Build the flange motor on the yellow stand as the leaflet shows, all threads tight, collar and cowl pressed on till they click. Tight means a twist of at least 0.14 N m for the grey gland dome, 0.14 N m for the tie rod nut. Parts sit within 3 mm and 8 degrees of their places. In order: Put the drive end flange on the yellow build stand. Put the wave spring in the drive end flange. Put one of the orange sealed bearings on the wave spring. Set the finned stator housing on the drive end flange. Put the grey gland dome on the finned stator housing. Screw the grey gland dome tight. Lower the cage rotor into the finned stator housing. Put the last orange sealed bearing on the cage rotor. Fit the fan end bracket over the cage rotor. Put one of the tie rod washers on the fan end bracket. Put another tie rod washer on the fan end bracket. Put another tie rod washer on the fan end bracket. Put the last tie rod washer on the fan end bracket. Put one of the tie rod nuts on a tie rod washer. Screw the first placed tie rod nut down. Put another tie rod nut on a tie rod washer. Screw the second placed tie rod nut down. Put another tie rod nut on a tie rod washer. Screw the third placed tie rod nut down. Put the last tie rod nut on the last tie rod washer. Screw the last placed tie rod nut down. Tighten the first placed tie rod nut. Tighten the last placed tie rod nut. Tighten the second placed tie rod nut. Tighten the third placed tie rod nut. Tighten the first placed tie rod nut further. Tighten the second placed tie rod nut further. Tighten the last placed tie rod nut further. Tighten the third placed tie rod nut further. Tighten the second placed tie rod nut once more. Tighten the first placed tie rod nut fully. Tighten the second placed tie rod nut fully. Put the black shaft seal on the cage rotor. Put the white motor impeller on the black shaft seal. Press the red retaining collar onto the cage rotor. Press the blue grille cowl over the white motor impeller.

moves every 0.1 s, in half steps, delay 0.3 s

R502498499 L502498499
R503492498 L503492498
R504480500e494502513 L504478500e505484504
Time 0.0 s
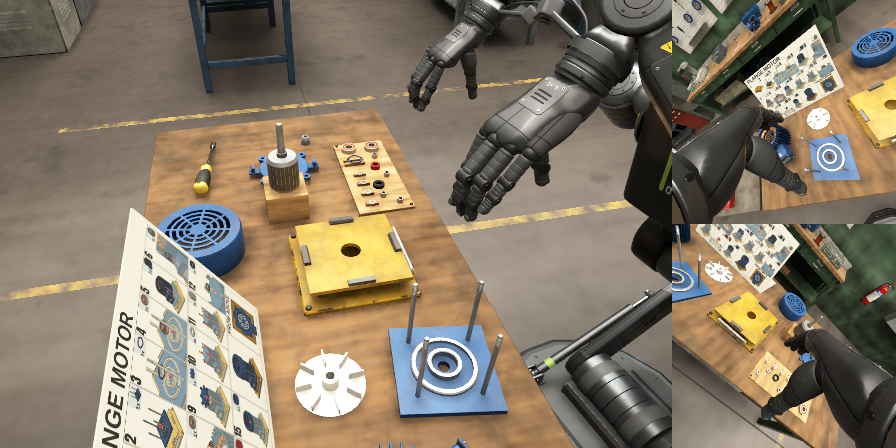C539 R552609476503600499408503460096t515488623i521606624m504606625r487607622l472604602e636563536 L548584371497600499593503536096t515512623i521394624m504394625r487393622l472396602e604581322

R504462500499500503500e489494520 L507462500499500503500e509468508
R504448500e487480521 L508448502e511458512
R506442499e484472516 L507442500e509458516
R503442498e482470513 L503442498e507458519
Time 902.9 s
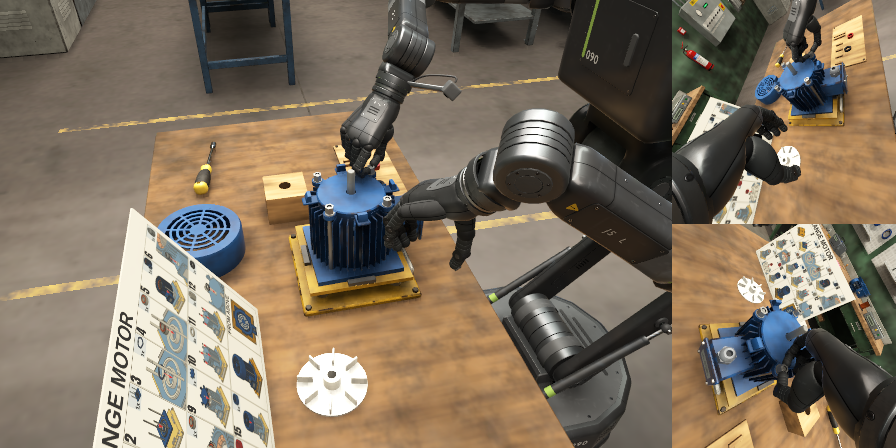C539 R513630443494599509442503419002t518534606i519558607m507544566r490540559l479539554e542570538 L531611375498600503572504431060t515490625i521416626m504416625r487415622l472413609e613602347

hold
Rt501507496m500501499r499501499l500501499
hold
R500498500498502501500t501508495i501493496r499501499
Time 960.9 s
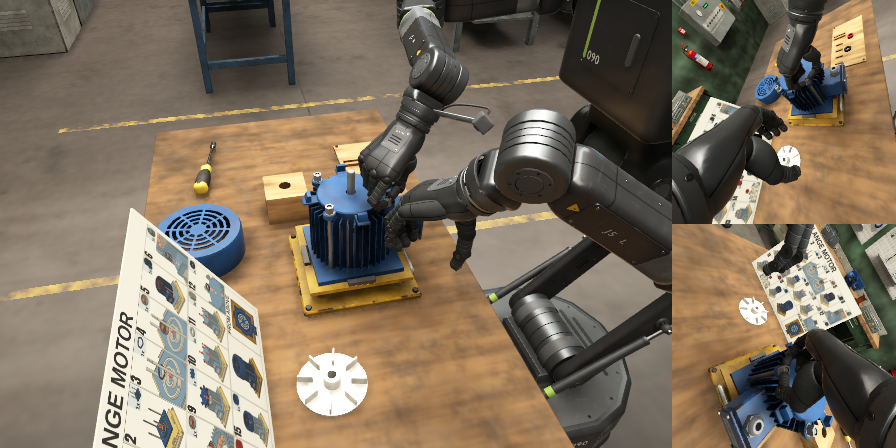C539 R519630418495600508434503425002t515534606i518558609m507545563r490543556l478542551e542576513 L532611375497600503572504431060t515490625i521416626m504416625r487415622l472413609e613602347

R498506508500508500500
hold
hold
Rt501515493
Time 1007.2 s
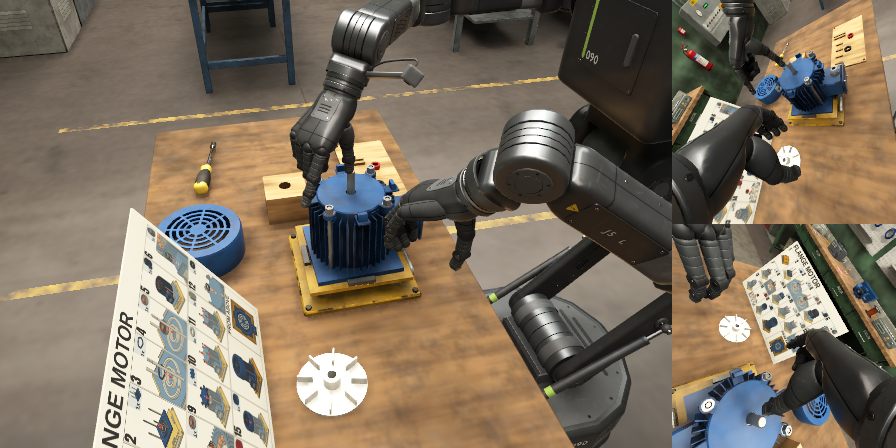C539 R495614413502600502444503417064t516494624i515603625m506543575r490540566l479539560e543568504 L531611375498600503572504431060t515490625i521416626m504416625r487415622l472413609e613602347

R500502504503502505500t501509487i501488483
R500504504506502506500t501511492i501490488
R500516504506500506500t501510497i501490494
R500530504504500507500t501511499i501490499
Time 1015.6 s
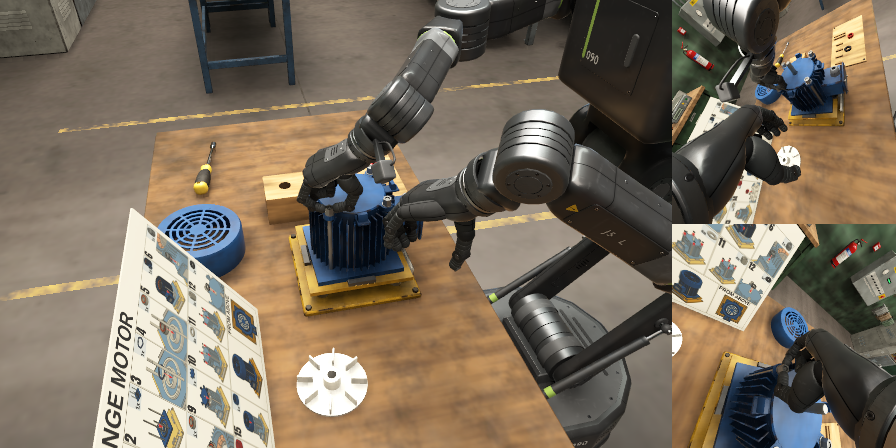C539 R495630414503599511400503505003t517534606i518558609m506545563r490543556l478542551e555574478 L531611375497600503572504431060t515490625i521416626m504416625r487415622l472413609e613602347

R502490503500496500500t500496500i499505499m500499504r500498503l501498503
R501488502t500498500m500499506r500499503l500499503
R501490502m500500506r500498506l500499503
Rm500500506l501498503
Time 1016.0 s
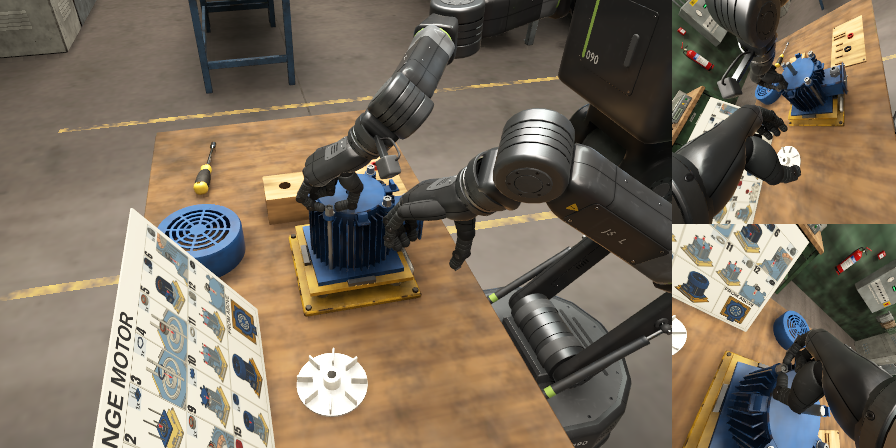C539 R495629415503599510400503500008t517531606i518562608m506545563r490543556l478542551e554574480 L531611375497600503572504431060t515490625i521416626m504416625r487415622l472413609e613602347

Rm500500505l501498505
Rm500499504r500500502l501499504
R502498503500498500500m500500502r500500502
R502498503500488500500m500500501r500500502l500500502
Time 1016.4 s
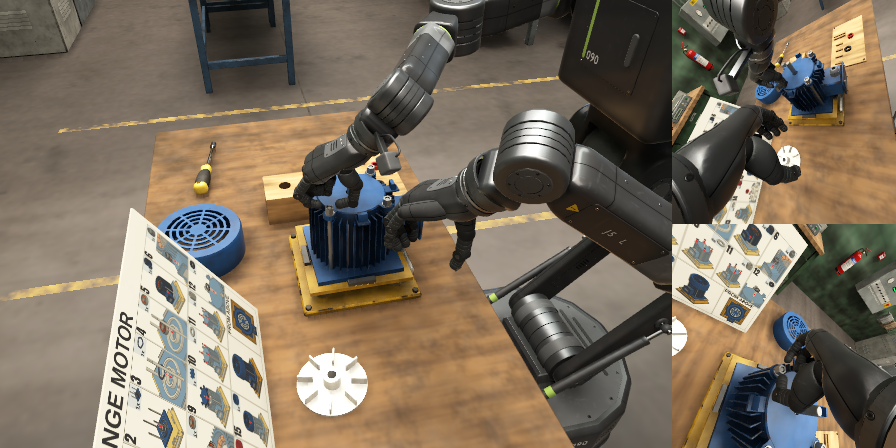C539 R495628414503599510400503500011t517529606i517565608m506544572r490541562l478539556e553574481 L531611375498600503572504431060t515490625i521416626m504416625r487415622l472413609e613601347

R504498502500478500500m500500501r500500502
R503496501500470500500
R503496501500464500500r500499501e482496533
R501496502498462501500
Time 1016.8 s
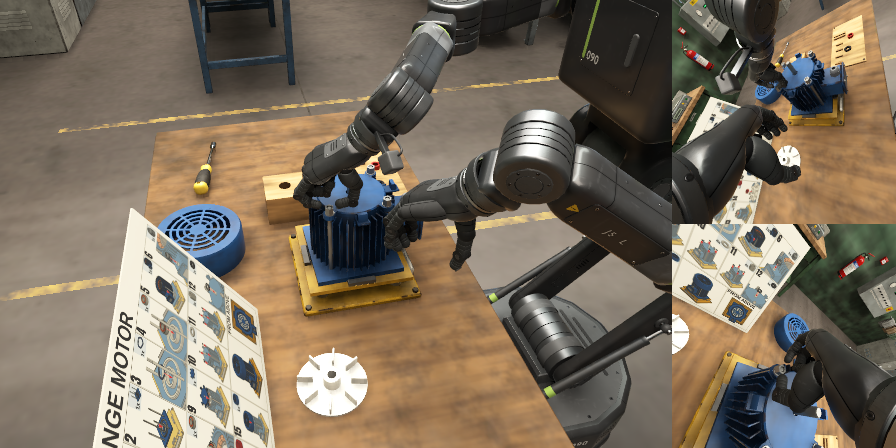C539 R495628414502599510400503492010t517529606i517565608m506544574r490541565l478539559e552574483 L531611375497600503572504431060t515490625i521416626m504416625r487415622l472413609e613601347

R502496503498462501500
R502498503499462498500
R503498501499462498500
R503498501500462500500
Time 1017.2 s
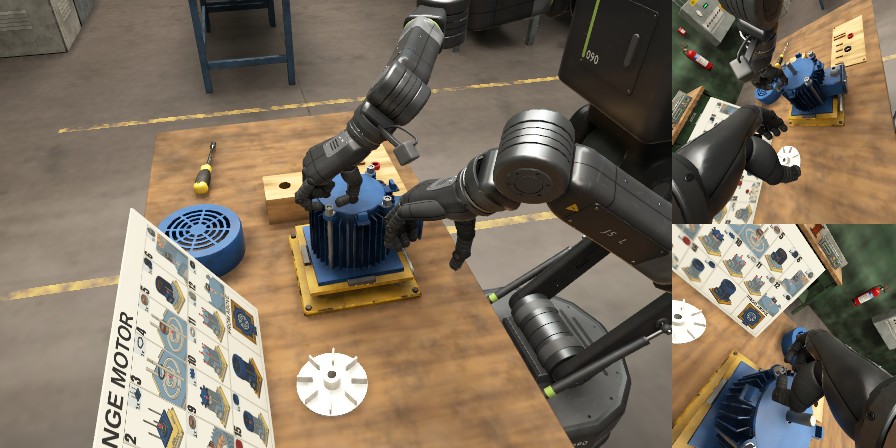C539 R495627414499599511405503470010t517529606i517565608m506543574r490540566l478539560e549573489 L531611375497600503572504431060t515490625i521416626m504416625r487415622l472413609e613601347

R503496501500462500500
R501498502500462500500
R499498503498464501500e493500525
R501498502497464499500
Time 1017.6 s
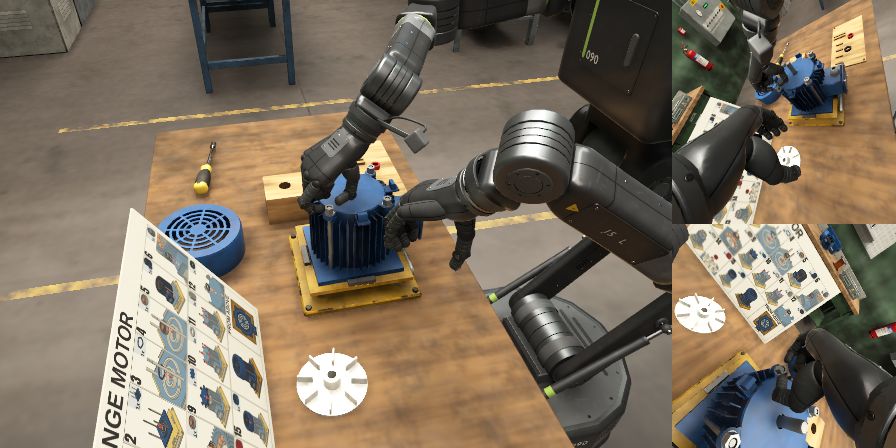C539 R495628413497599511418503443010t517529606i517565608m506543574r490540566l478539560e545574497 L531611375497600503572504431060t515490625i521416626m504416625r487415622l472413609e613601347

R499496503499464498500
R501498502500462500500
R501498502500462500500
R501498502500466500500
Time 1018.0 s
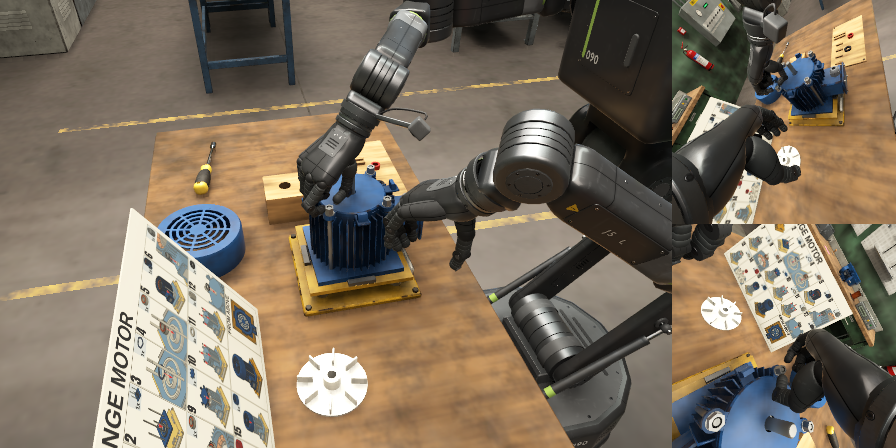C539 R495627413495599509436503423010t517529606i517565608m506543574r490540566l478539560e544575502 L531611375498600503572504431060t515490625i521416626m504416625r487415622l472413609e613602347

R501498502500474500500
R502498503498486501500
hold
hold
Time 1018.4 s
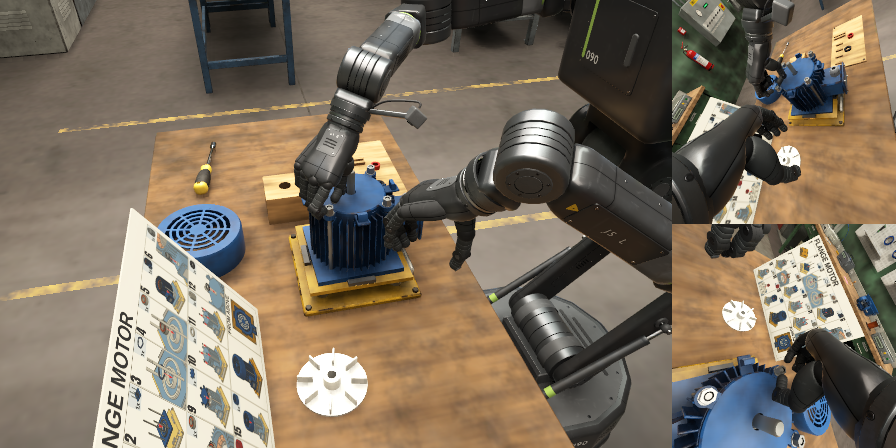C539 R494628413492599508455504411010t517529606i517565608m506543574r490540566l478539560e544577503 L531611375497600503572504431060t515490625i521416626m504416625r487415622l472413609e613601347

R501498502500500500500
hold
hold
R502506503500502500500
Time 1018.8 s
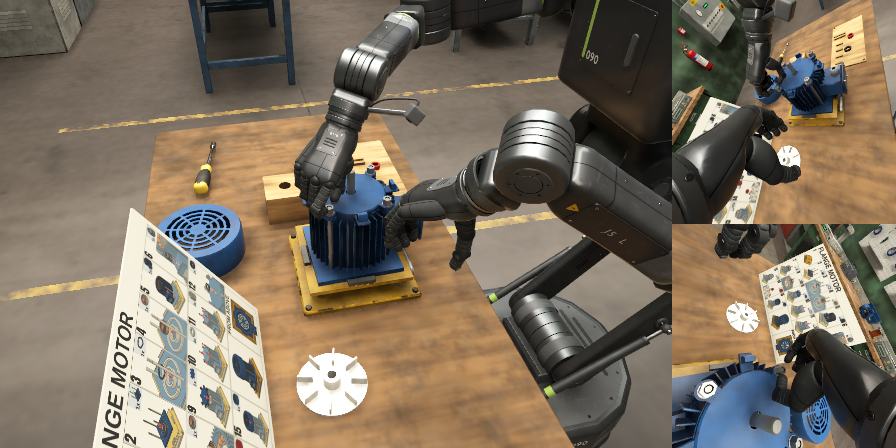C539 R495628413492599507457503410010t517529606i517565608m506543574r490540566l478539560e544577504 L531611375497600503572504431060t515490625i521416626m504416625r487415622l472413609e613601347

R505512504500504500500
R505510504500504500500
R502500503500504500500
hold
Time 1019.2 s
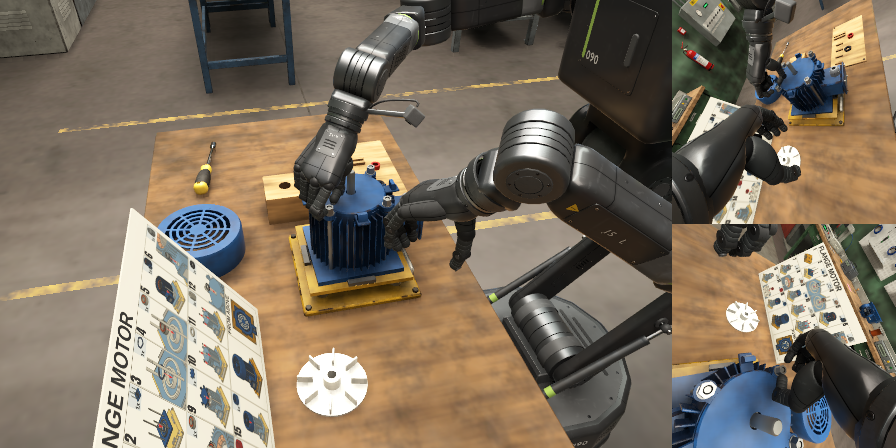C539 R495629413492599507457503410010t517529606i517565608m506543574r490540566l478539560e544578504 L531611375497600503572504431060t515490625i521416626m504416625r487415622l472413609e613601347

hold
hold
hold
hold
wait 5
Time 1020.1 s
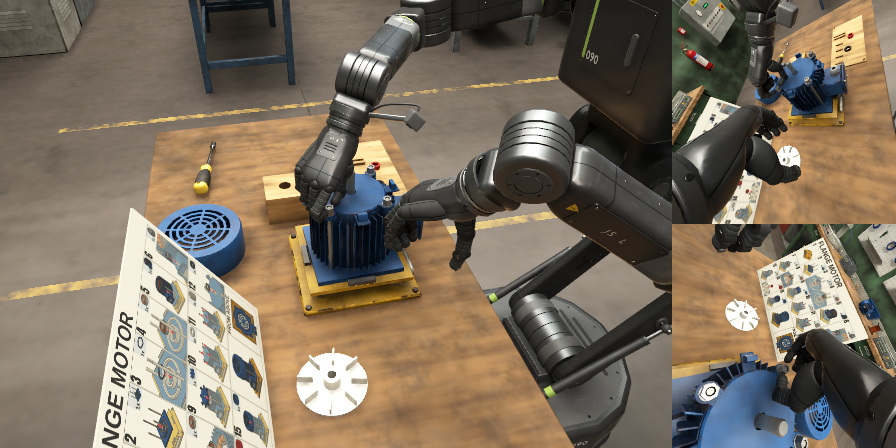C539 R495630413492599507455503411010t517529606i517565608m506543574r490540566l478539560e544578504 L531611375497600503572504431060t515490625i521416626m504416625r487415622l472413609e613601347

hold
hold
R501498502
R501500502
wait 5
R500498504t501505500i501495500
R500498504500502500500
Ri500495500
R502498503500502500500
hold
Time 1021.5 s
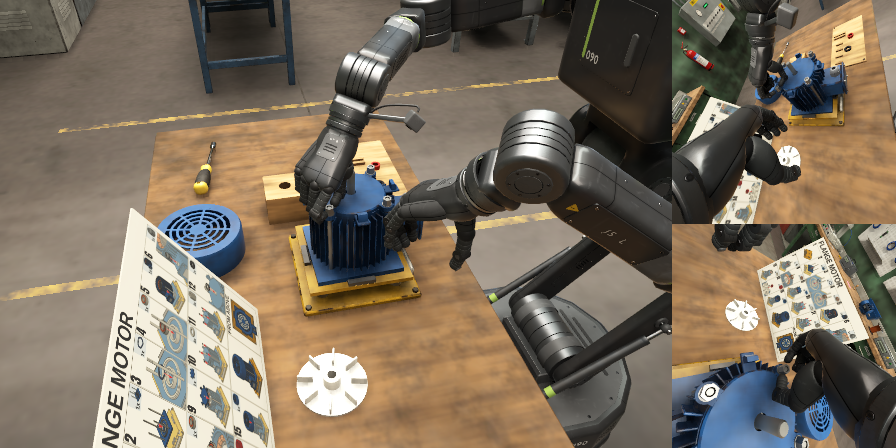C539 R494630413492599507455503411007t517531606i518563608m506543574r490540566l478539560e544578504 L531611375497600503572504431060t515490625i521416626m504416625r487415622l472413609e613601347

R501498502500502500500t500498500
Rt500500499i501496498m500500497r500501498l501501498
Rt500501499r500500497l501501497
Rt500504499i501495498m500500497r500500497
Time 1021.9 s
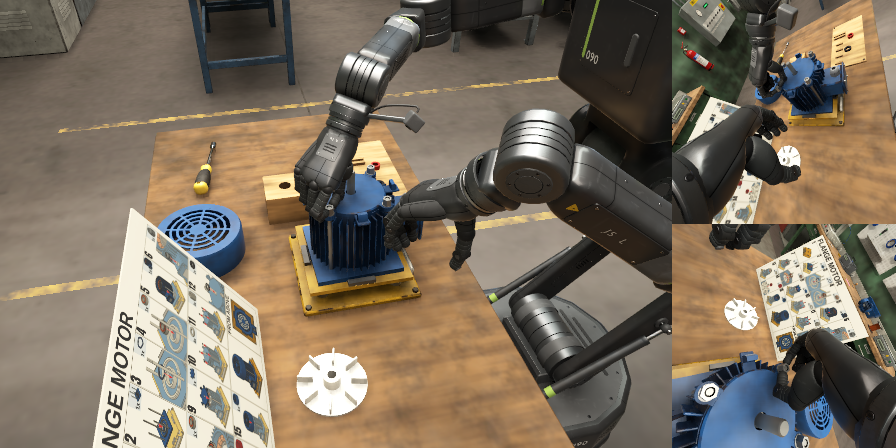C539 R494630413493599508454503411003t518534606i518560608m507543574r490540566l478539560e544578504 L531611375497600503572504431060t515490625i521416626m504416625r487415622l472413609e613601347

R502496503m500500497r500500497l501500497
Rm500500497r500500497
Ri500496499m500500497r500500497l500500498
Rm500500497r500500497l500500498
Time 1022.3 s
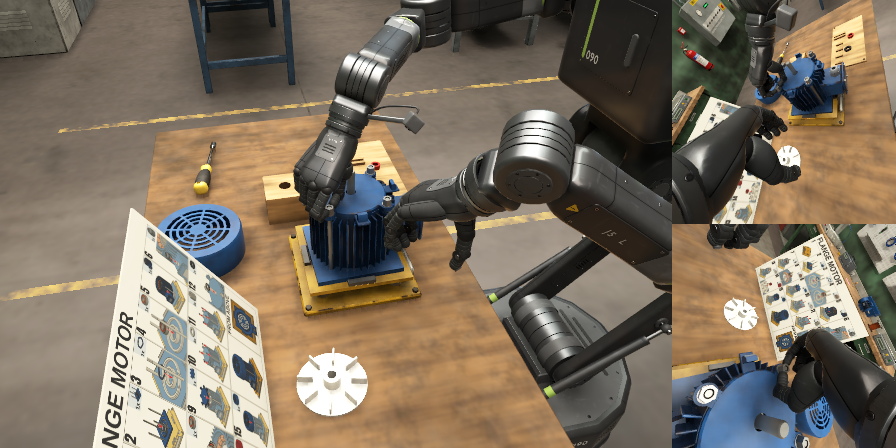C539 R494630413493599508453504412002t518533606i519558607m507543571r490540563l479540557e544578503 L531611375498600503572504431060t515490625i521416626m504416625r487415622l472413609e613601347

Rt500501499i500498499m500500499r500500499l500500499
Rt500499500i501500500m500500502r500500502l500500501
R504500502500498500500i500501500r500500502
Rt500498501i500502500
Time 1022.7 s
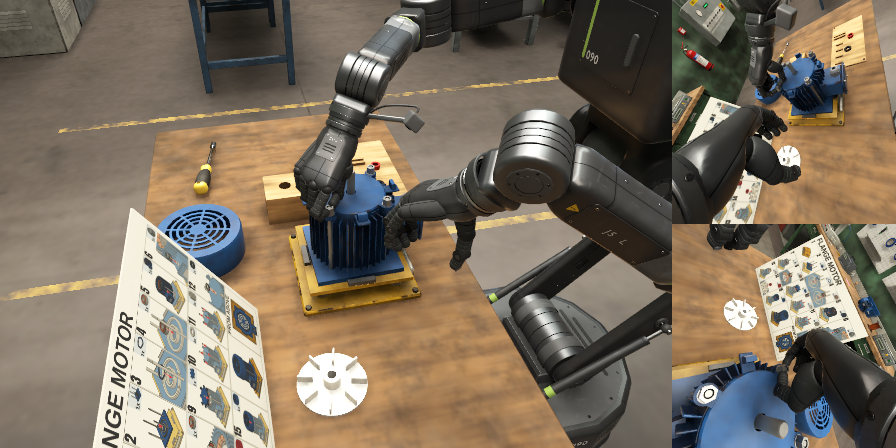C539 R494630413493599508453503412002t518534606i518558608m507544567r490540559l479540554e544578503 L531611375497600503572504431060t515490625i521416626m504416625r487415622l472413609e613601347

R503498501498498501500t500497500i500503500
Rt500497500
Rt500497500i499505500r500500501
Rm500500502r500500502l500500502
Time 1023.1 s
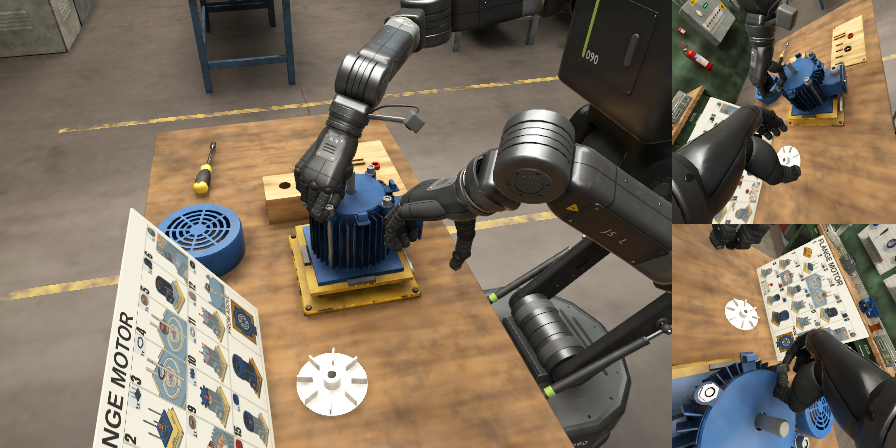C539 R494630413493599508454504411004t518533606i518560608m507544569r490540561l478540555e544578503 L531611375497600503572504431060t515490625i521416626m504416625r487415622l472413609e613601347

Rm500500504r500501503l501499502
Rr500501503l501499503
Rr500500502l500500502
Rt500505500i501495500m499500502r499500502l500500502
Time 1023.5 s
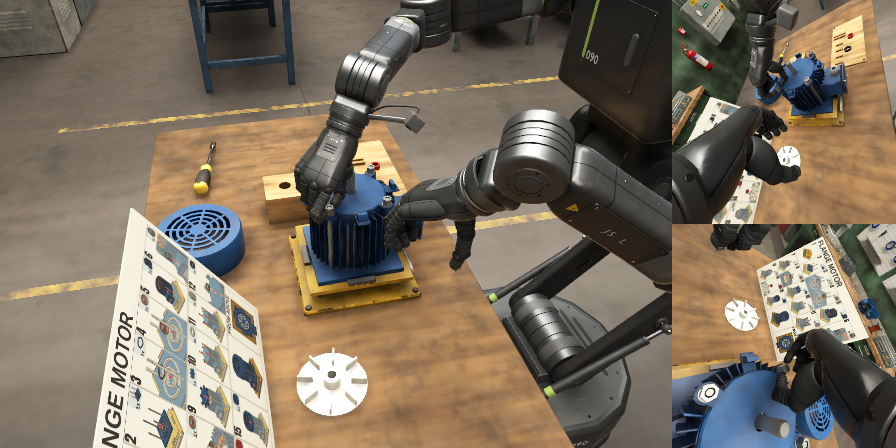C539 R494630413492599507454503411010t518529606i518565608m507544571r491540562l478540556e544578504 L531611375497600503572504431060t515490625i521416626m504416625r487415622l472413609e613601347

R504496502
Ri501495500r500500501
R502498503500502500500i500497500
Rt500499499i500498499m500500499l500500499
Rt500501498i500497498m501500497r500500497l501500497
